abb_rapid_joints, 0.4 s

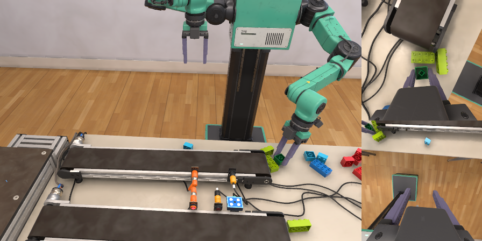R joints -3 101 23 114 -70 102 -150, 328 -276 273, 0 3 -100, -1 -100 -3, 60. L joints 70 22 -85 74 75 -67 -8, 571 44 25, 13 -23 -96, -86 -50 0, 31. Torso joints 680. Camera 1270 -260 752, -77 -6 -63, -7 100 0
T_ROB_R: MoveAbsJ [-3.4,101.0,23.2,114.2,-70.2,102.1,-149.9], vmax, fine, tool0;
T_ROB_R: g_MoveTo 60.0;
T_ROB_L: MoveAbsJ [70.1,22.2,-84.6,74.0,75.0,-67.4,-8.3], vmax, fine, tool0;
T_ROB_L: g_MoveTo 31.0;
Set_torso [680.4];

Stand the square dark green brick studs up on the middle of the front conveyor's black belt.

T_ROB_R: MoveAbsJ [-4.0,96.5,22.7,112.1,-67.0,96.6,-145.0], vmax, fine, tool0;
T_ROB_L: MoveAbsJ [69.6,29.1,-77.3,80.6,81.9,-66.0,-12.1], vmax, fine, tool0;
T_ROB_L: g_MoveTo 21.0;
